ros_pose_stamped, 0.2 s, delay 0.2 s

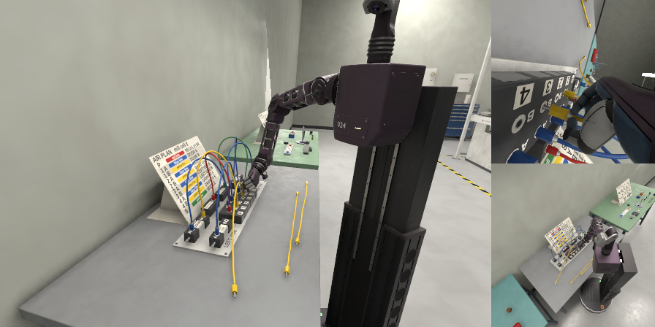R 295 -390 82, 82 -14 -55, 17 98 0, 0, tips 13 32 90, 16 46 92, 5 38 53, -9 36 47, -19 35 43. Base. Camera 704 527 541, -40 -86 -31, -91 42 2
pose: {position: {x: 0.2952, y: -0.3904, z: 0.0818}, orientation: {x: 0.076, y: 0.878, z: -0.041, w: 0.470}}
gripper: {position: 0.0000}
thumb: {thumb_x: 0.0131, thumb_y: 0.0316, thumb_z: 0.0904}
index: {index_x: 0.0156, index_y: 0.0457, index_z: 0.0918}
middle: {middle_x: 0.0050, middle_y: 0.0379, middle_z: 0.0526}
ring: {ring_x: -0.0090, ring_y: 0.0364, ring_z: 0.0467}
little: {little_x: -0.0190, little_y: 0.0353, little_z: 0.0428}
base: {forward: 0.0000, left: 0.0000, turn_left: 0.000}

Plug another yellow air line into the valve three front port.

pose: {position: {x: 0.2916, y: -0.3926, z: 0.0776}, orientation: {x: 0.076, y: 0.880, z: -0.042, w: 0.468}}
thumb: {thumb_x: 0.0186, thumb_y: 0.0550, thumb_z: 0.0724}
index: {index_x: 0.0212, index_y: 0.0232, index_z: 0.0729}
middle: {middle_x: 0.0050, middle_y: 0.0379, middle_z: 0.0527}
ring: {ring_x: -0.0087, ring_y: 0.0361, ring_z: 0.0468}
little: {little_x: -0.0182, little_y: 0.0353, little_z: 0.0424}
base: {forward: -0.0001, left: 0.0000, turn_left: 0.000}
